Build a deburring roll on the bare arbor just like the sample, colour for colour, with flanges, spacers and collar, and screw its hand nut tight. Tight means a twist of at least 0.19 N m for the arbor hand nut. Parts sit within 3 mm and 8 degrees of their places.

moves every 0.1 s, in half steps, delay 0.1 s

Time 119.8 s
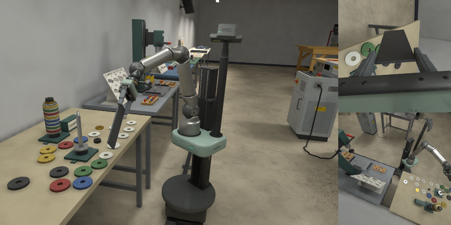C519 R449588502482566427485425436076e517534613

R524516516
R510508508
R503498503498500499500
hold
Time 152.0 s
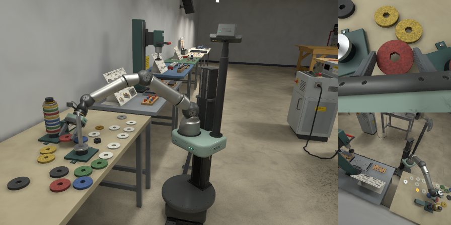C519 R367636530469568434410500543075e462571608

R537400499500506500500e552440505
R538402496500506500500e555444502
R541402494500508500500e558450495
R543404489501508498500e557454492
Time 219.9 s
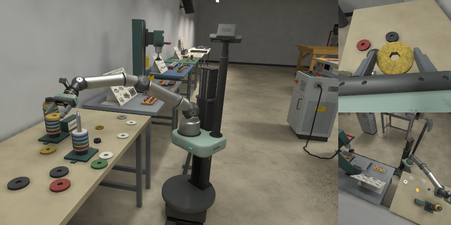C519 R367598509476548416404500528075e460576602

R573438516500492500500
R582456510501492498500
R581486497501494498500
R569512488500496500500
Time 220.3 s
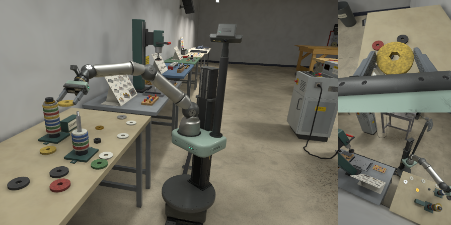C519 R382584512480548415403500522075e469561612

R548524487500496500500
R527524491
R510516495
R503504499
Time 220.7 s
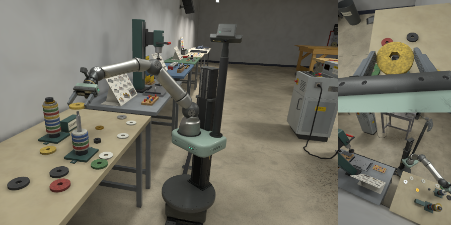C519 R394588510483549414402500520075e475555616

R500500500
hold
R501500498
R500504496
R497506490
R496508488
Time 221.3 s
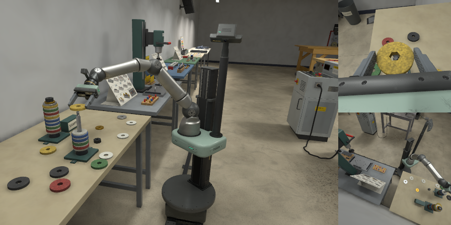C519 R394588509483549414402500520075e475555615

R497508490
R500510496
R501514498
R501520498
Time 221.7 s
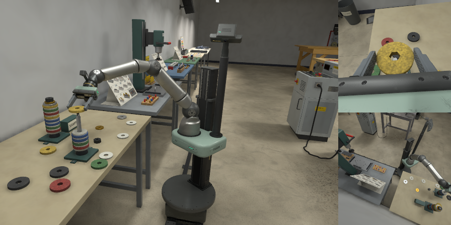C519 R393590508483549414402500520075e474556614

R500528500
R500536500
R500544500
R500560500
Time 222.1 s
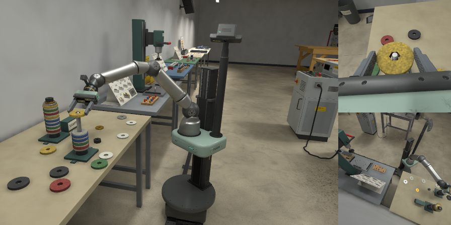C519 R394597507483549414402500520075e473557615

R500572500
R500568500
R500554500
R500536500
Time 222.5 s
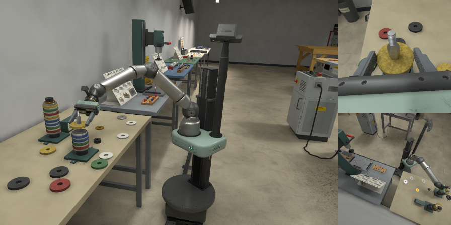C519 R393611507483549414402500520075e469561617

R500522500
R500510500
hold
hold
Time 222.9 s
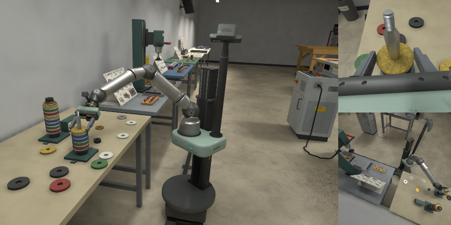C519 R393616507483549414402500520075e467563618

R500500500500500500513
hold
hold
hold
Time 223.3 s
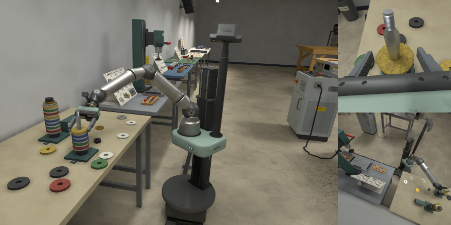C519 R393616507483548414402500520088e467563618

R502498507e498500512
R505496519
R513496537503500499500
R528494549504502500500
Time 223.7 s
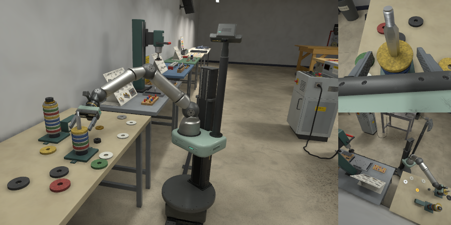C519 R394616511483549414402500520088e467563620

R543506549509506499500
R564526534514508497500
R575542510515510495500
R574550492517510496500
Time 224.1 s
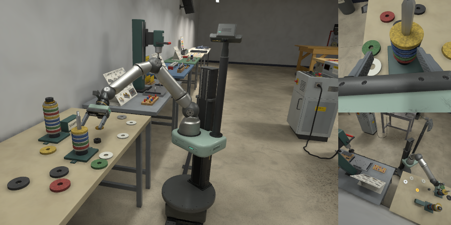C519 R406619519479555419403500525088e475554626

R570556476517510494500
R567560466515510495500
R557558470512508496500
R540550479510506497500
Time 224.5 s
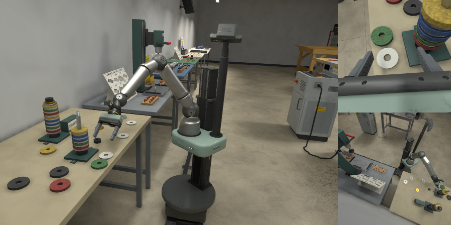C519 R421632514476565428405500532088e483548619

R525534486507502498500
R510516495
hold
hold
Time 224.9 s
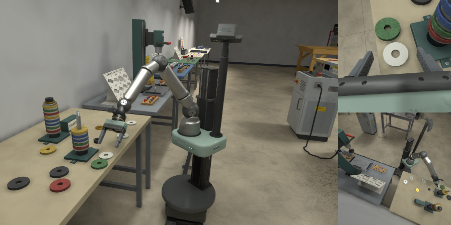C519 R426638512475568431406500534088e484548613

hold
R494514483500500500495
R489530468
R489542472
R493542484
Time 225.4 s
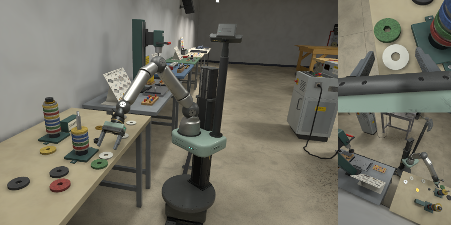C519 R424641508475568431406500534083e481551610

R497536492
R499522497
R502510501
hold
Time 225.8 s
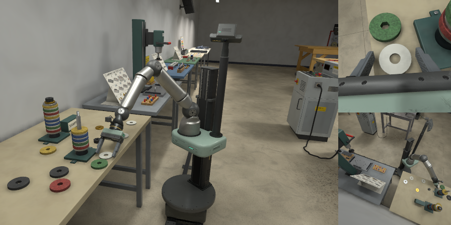C519 R423649506475568431406500534083e475556609

hold
hold
R500500500500500500460
R500500500500500500460
R500500500500500500460
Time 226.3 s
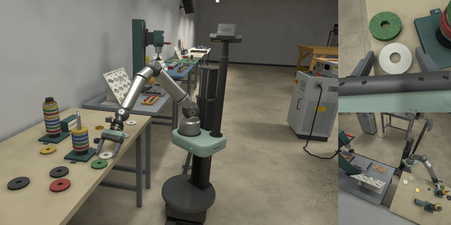C519 R424649506475568431406500534075e475556609

R500500500500500500490
R500492500500500500490
R497480501500500500490
R497462501
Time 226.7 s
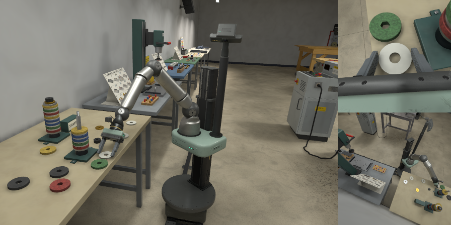C519 R424648506475568431406500534066e476555609

R499442504
R497422507
R490408513500498500500e554464504
R486402518501496498500e548468510
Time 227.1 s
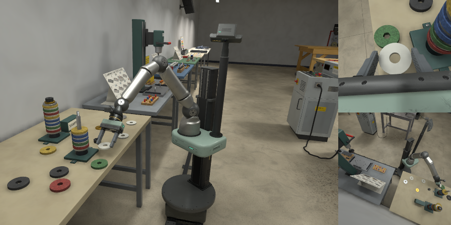C519 R423634507475568431406500534066e485549608

R482400523501496498500e543474510
R479402522500496500500
R474404524500496500500
R465406523500496500500
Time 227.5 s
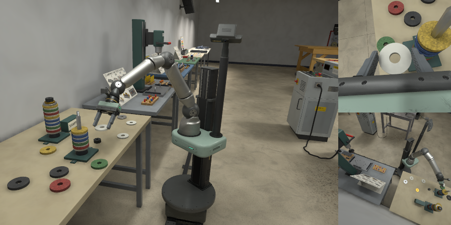C519 R418611512478568430405500531066e494543610

R460408521500496500500
R448418512500496500500
R435424503500496500500
R430446486
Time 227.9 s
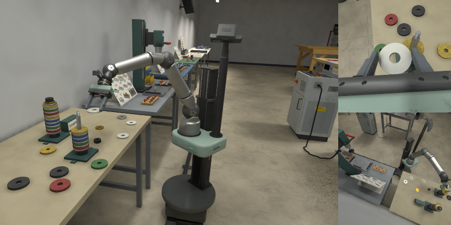C519 R408592516480569430404500528066e494543610

R432474469499498502500
R445498464
R464512471
R481512482
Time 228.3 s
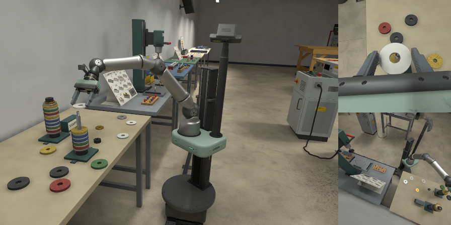C519 R395587510481569430403500526066e482553603

R493508491
hold
hold
hold
R499506497
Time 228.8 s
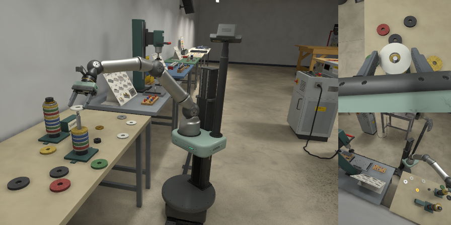C519 R394589508481568430404500526066e479555601

R498512493
R498516495
R501516498
R500520500
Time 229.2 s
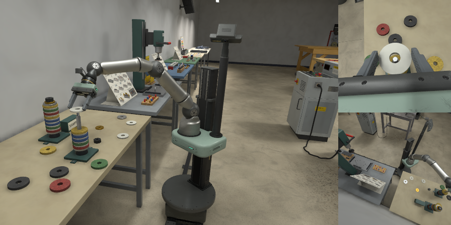C519 R393591507481568430404500526066e479556600

R500524500
R500530500
R500538500
R500552500
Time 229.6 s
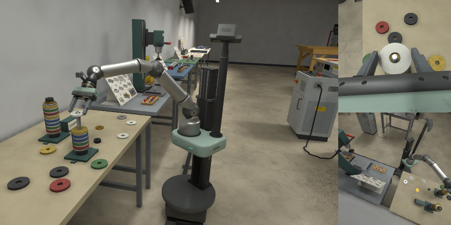C519 R393596507481568430404500526066e478556601

R500560500e486508514
R500558500e484508513
R499550502e489506506
R502534501e493504502
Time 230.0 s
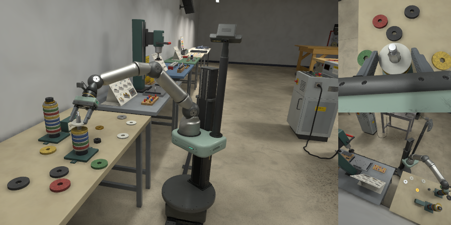C519 R393608507481568430404500526066e476557603

R500520500e496504500
R500510500e498504499
R500504500e498502499
hold
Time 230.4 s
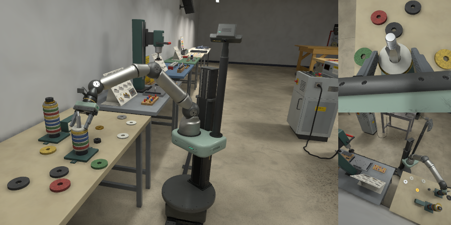C519 R393614507481568430404500526066e475558603

hold
R500500500500498500520
hold
hold
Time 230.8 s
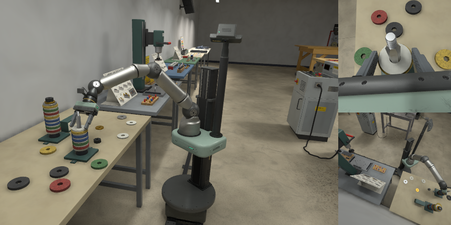C519 R393614507481568430403500526083e475558603

hold
R502498501
R504488506
R505472508
R506452496498502499500
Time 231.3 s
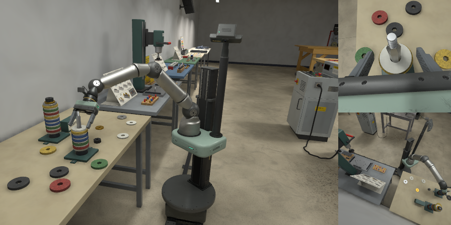C519 R394612508481568429403500525086e475557604

R506436479496504500500
R507430455495504502500
R505432438495506502500
R503452420493508502500
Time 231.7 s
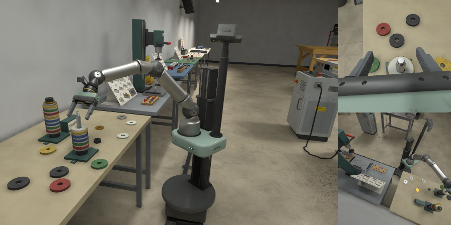C519 R395598501479566428404500528086e478556601

R503472409490508503500
R503502405490508503500
R501526408492508503500
R500546416492508505500
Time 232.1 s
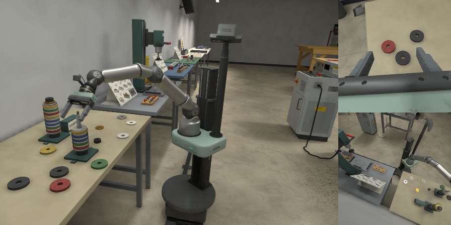C519 R396594481474561426406501534086e478562588

R502560423490508505500
R500570434490508503500
R500578440492508503500
R499580446492508505500
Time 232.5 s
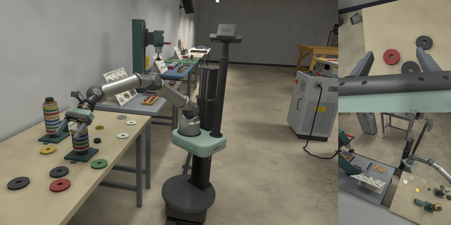C519 R396608465468556424408501539086e477571577

R501584449492508503500
R500588455494506504500
R503586460494506504500
R500574472495506502500
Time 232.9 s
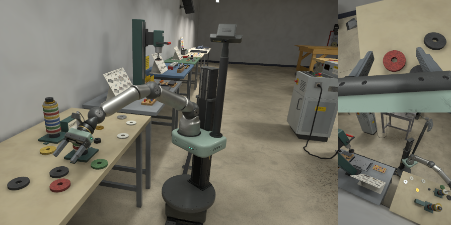C519 R396627454462551423410500544086e475580569

R502558479
R500532489497500501500
hold
hold
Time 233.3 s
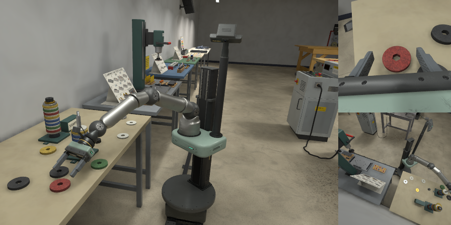C519 R397638450460548422411500546086e474588566

hold
R500500500
hold
R495508492
R487522478
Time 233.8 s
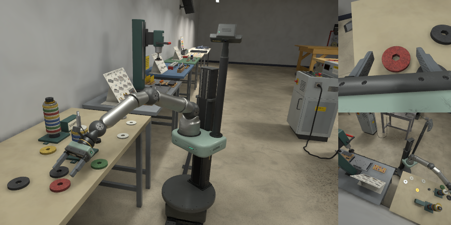C519 R396638450460548422411500546086e473588566

R486536475
R490544481
R494540489
R497530497
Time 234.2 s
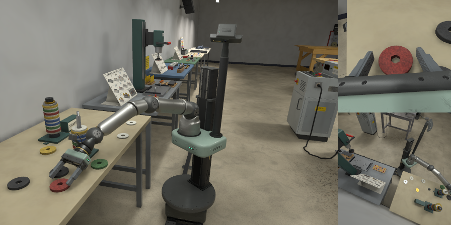C519 R394646445460549422411500545086e473599561

R500514500
R500506500
hold
hold
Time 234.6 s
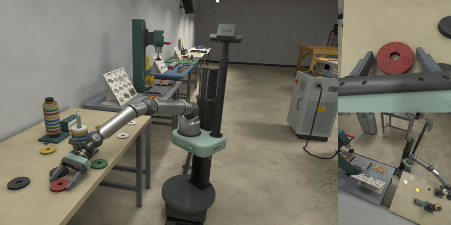C519 R394649445460548422411500546086e472602560

R500500500500500500460
R500500500500500500460
R500500500500500500460
R500500500500500500490
R499498502500500500490
R501488503500500500490
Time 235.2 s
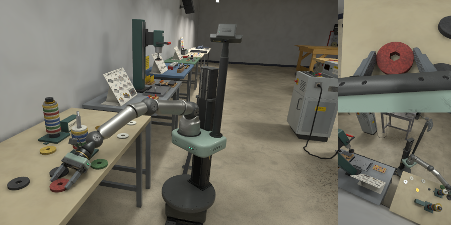C519 R394649445460548422411500546075e472602560

R504472506
R510454513
R513438522500502500500
R516424530
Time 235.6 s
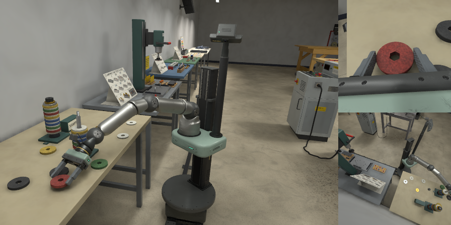C519 R395643447460548422411500546075e473596562

R520416538500502500500
R519414544502504501500e525414542
R518414548503504499500e529420541
R518416552501504498500
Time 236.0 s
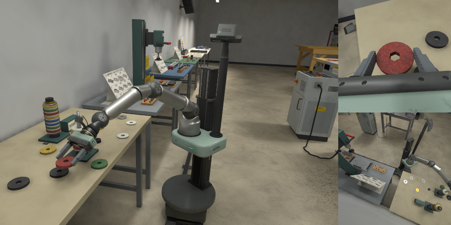C519 R399625455458548423412500548075e477577570

R518418554
R512420558500504500500
R510424562500504500500
R508428568500504500500
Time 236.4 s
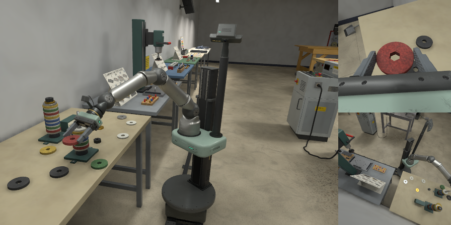C519 R402607467456548424414500550075e485561580

R501432574500504500500
R498438577501504498500
R492446581
R484460586502502501500
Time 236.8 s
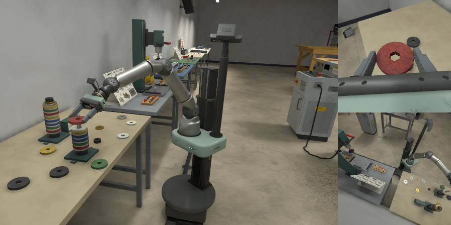C519 R403591483454548426415501553075e492549592

R476472589500504500500
R473490580
R471506568500502500500
R475516548e484500535
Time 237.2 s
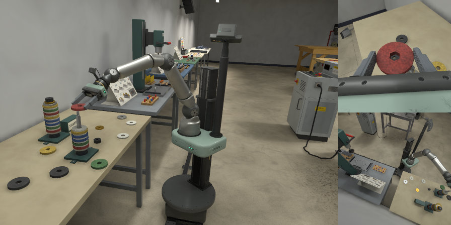C519 R398585502452548427416500555075e494544605

R485516528
R490512513
hold
hold
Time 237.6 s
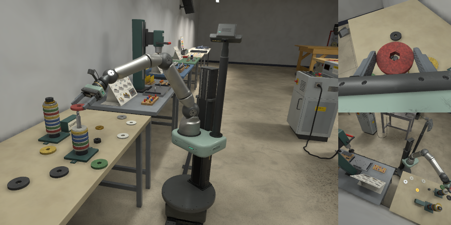C519 R394588510451548427417500556075e491544610

hold
R497504497
R495506492
R494508489
R495508492
